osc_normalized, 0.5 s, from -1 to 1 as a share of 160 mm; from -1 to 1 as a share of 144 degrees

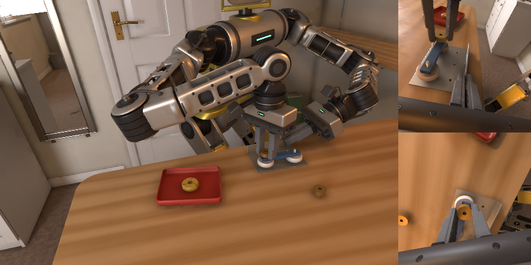R 322 -271 825, 0 0 -100, -100 6 0, 25. L 316 -165 802, -50 -74 -45, -83 56 0, 3. Base. Camera 612 -709 1189, -67 55 -51, 67 73 -9

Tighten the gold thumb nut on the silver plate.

[0.000, 0.000, 0.000, 0.000, 0.000, -0.001, 0.29, 0.000, 0.000, 0.000, 0.000, 0.000, 0.000, 0.99, 0.000, 0.000, 0.000]
